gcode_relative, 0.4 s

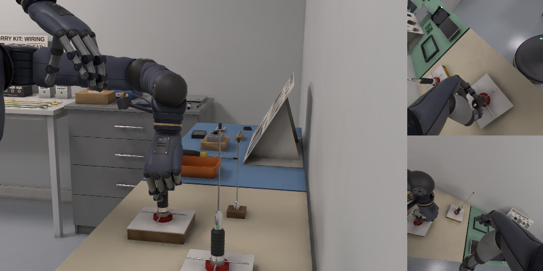R 509 -60 348, 0 0 -100, 100 0 0, 96, tips 15 -12 123, 21 106 124, 4 106 125, -13 107 122, -28 104 102. L 564 135 92, -9 41 -91, -20 89 42, 12, tips 15 -27 124, 16 -63 125, 7 -44 63, -10 -42 56, -22 -41 52. Camera 1081 -709 450, -43 87 -23, 89 45 1

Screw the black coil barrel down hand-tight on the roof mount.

T1 G91 G1 X0.0 Y0.1 Z0.0
T2 G91 G1 X-3.9 Y1.0 Z0.6 A0.0 B-0.2 C-48.2 S0.0
T2 M100 (ring) 0.4 -1.7 -0.4
